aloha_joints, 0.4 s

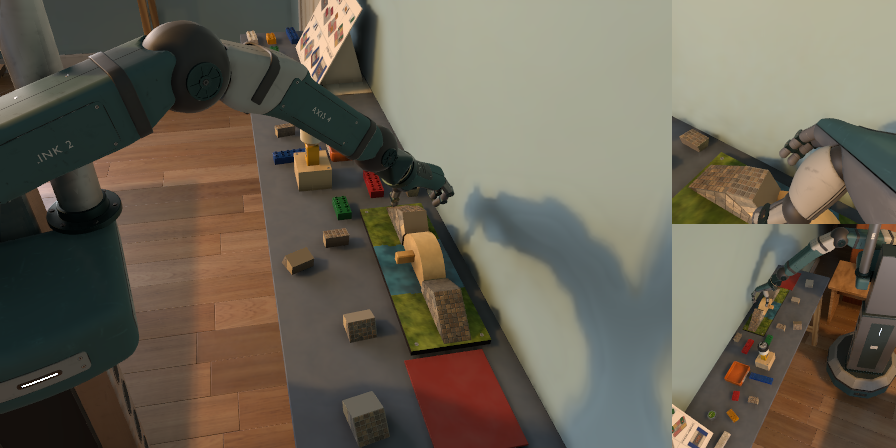R joints -105 71 61 5 36, -165 738 932, -39 10 -91, 23 97 1, 67, tips 15 6 125, 21 87 126, 4 88 125. Torso joints 761. Base. Camera 581 241 1565, -72 31 -62, 40 92 1
[-1.826, 1.233, 1.061, 0.087, 0.626, 0.69, 0.015, 0.006, 0.125, 0.021, 0.087, 0.126, 0.004, 0.088, 0.125, 0.761, 0.000, 0.000, 0.000]

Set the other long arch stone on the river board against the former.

[-1.824, 1.210, 1.092, 0.084, 0.624, 0.70, 0.015, 0.006, 0.125, 0.021, 0.087, 0.126, 0.004, 0.087, 0.125, 0.761, 0.000, 0.000, 0.000]
